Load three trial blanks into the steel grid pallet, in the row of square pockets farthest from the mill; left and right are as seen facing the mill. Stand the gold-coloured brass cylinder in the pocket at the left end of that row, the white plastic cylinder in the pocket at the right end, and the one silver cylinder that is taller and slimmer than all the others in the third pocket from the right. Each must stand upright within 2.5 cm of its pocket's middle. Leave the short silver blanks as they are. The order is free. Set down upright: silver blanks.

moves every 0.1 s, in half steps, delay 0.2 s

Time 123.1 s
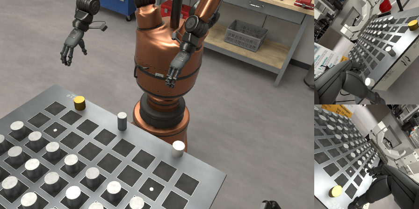C543 R432666489500600500447499415081t513490603i518589604m503589605r489590602e475576567 L531671474500600499554501584081t513510603i518411604m503411605r489410602e579568532

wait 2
Li501500500r500509501
Lm501500500r500536496
Li502500500m502500500r502554473
Lr502546457
Lr502523461
hold
Lr500501493
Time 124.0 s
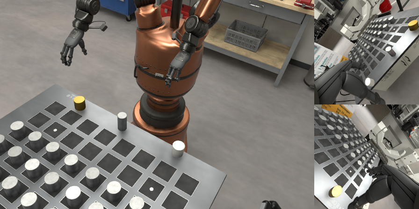C543 R432666489500600500447499415081t513490603i518589604m503589605r489590602e475576567 L531671474500600499554501584081t513510603i520411604m505411605r491466571e579568532

Lt500499500i500501500m500501500r500500495
R498500512 L493504499
R494500527 L479512496i500501501
R489498550 L461522491501496502500t500499501m500502500
R484500574500502500500 L443534485502492506500t500498501i500502501m500503500
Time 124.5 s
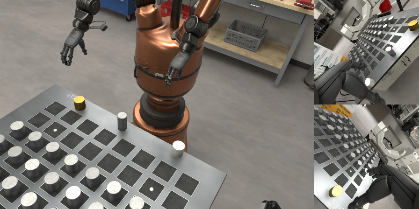C543 R432666491500600500447499415081t513490603i518589604m503589605r489590602e474575569 L530672474500600499554501584081t513509603i520412604m505411605r491467556e577568530

R480500589500504500500 L435540485503486512500m500502500
R478500599500506500500 L435538485503480518500t500499500i500502500
R479500603502506499500 L442534486504476520500t500496501i500503501m500502500
R480500605502508499500 L449532487504474520500t500486503i500507502m500508501r500499498
R478500601502508499500 L451530488504476520500t500494501i500502500m500503500r500500499
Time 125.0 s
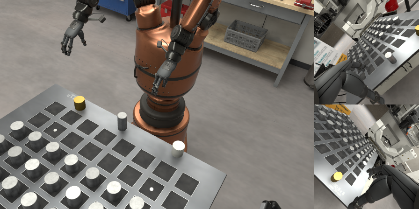C543 R426666513499600499444499417081t513490603i518589604m503589605r489590602e470568586 L513682470490599502543503590081t513507604i520415605m505414605r491467556e566576516

R479500596501506497500 L453530488504476520500t500488502i500505501m500505500r500500498
R482500580 L456530489504474520500t500504499i500497499m500500499r500500501
R488500558500502500500 L454528489504474520500t500491501i500501500m500507500r500500499
R493500534 L453530488504476520500t500507498i501495498m500498500r500500501
L453534488504476520500t500496500i500497499m500503500
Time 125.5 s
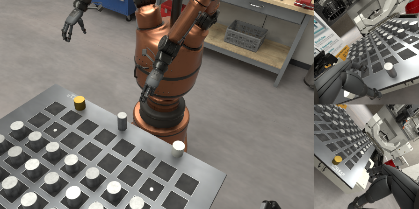C543 R421666538500600500440500420081t513490603i518589604m503589605r489590602e467566604 L499690467471596501519504598065t513498606i519421607m505419605r491466554e559586505

R501500502 L449538487504476520500t500509498i501493498m500495500
R500500500 L444540487504476520500t500506499
L449540487503480516500
L459536492502486510500
L474528496501492506500
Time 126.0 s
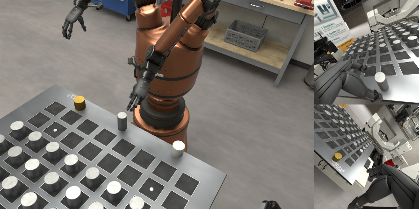C543 R420666541500600500440500420081t513490603i518589604m503589605r489590602e467566605 L485700463454589497496501600071t513502605i520420607m505418605r491466555e549600496

L490520498i500496498
L499512498
hold
hold
L500500500i500497499m500501500
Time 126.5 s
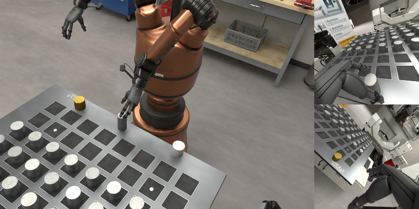C543 R420666541500600500440500420081t513490603i518589604m503589605r489590602e467566605 L480706462450587495491500600073t513504605i520419607m505417605r491466555e546605494

L500506491t500496500i500505499m500505500
L503514481t500490500m500511500
L504530483t500489500m500511500
L500546491t500490500i500505499m500509500
L500542496t500492500i500508500m500505500
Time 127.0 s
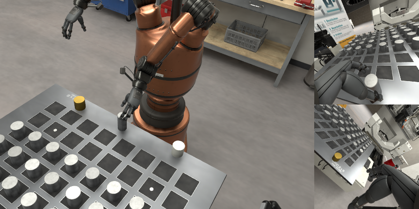C543 R420666541500600500440500420081t513490603i518589604m503589605r489590602e467566605 L480710459450587495491500600058t513496605i520425606m505426605r491466555e545609492

L502530499t500498500i500509500m500505500
L500516500t500498500i500503500
Lt500502500m500501500
Lt500496499i500501499m500502499
Lt500497500i500505500m500505500
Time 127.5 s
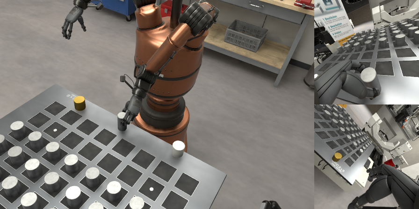C543 R420666541500600500440500420081t513490603i518589604m503589605r489590602e467566605 L480717458450587495491500600045t513490605i520432606m505433605r491466555e544615490

Lt500489500i500511500
Lt500490500i500505500m500502500
Lt500495500i500501500m500498500
Lt500497499i500503499m500503499
Lt500493498i500507499m500506499r500500498
Lt501488497i499510498m500508498
Li499508498r500500497
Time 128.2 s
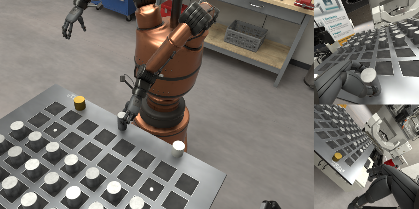C543 R420666541500600500440500420081t513490603i518589604m503589605r489590602e467566605 L480717458450587495491500600035t513485605i520437606m505437605r491466555e544615490

Lt501486497i499508498
Lm500506499r500500498
Lr500500498
Lr500500498
hold
Lr500499498
L503496501
hold
Lt502487498r500499498
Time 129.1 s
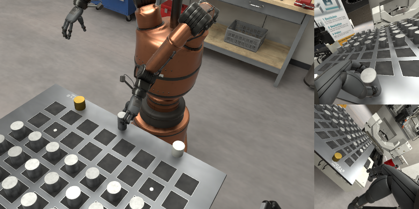C543 R420666541500600500440500420081t513490603i518589604m503589605r489590602e467566605 L480717458450587495491500600034t512484604i520438605m505438605r491465549e544615490

hold
hold
L498486501
L496472500
L478462501
L458456499500502500500
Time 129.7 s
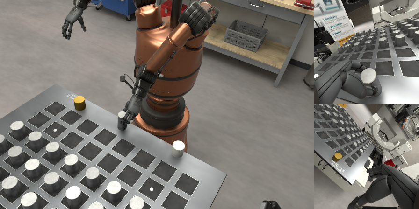C543 R420666541500600500440500420081t513490603i518589604m503589605r489590602e467566605 L480715458450587495491500600034t513485604i520438605m505438605r491465547e544613491

L432464495500508500500
L414478492500512500500e458508514
L404492494500516500500e449524513
L404500496501516502500
L413506496501514502500
